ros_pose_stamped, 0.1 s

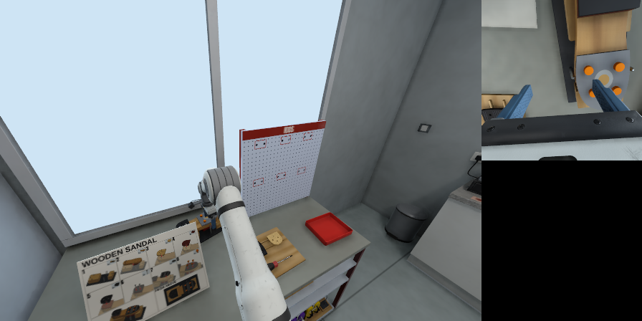R 700 -14 139, -1 0 -100, 99 15 -1, 95. Base. Camera 8 112 843, 82 -38 -43, -42 -91 0
pose: {position: {x: 0.7000, y: -0.0143, z: 0.1394}, orientation: {x: -0.653, y: -0.757, z: 0.003, w: 0.001}}
gripper: {position: 0.0945}
base: {forward: 0.0000, left: 0.0000, turn_left: 0.000}

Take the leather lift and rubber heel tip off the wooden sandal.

pose: {position: {x: 0.7340, y: 0.0428, z: 0.1480}, orientation: {x: -0.646, y: -0.763, z: -0.002, w: -0.002}}
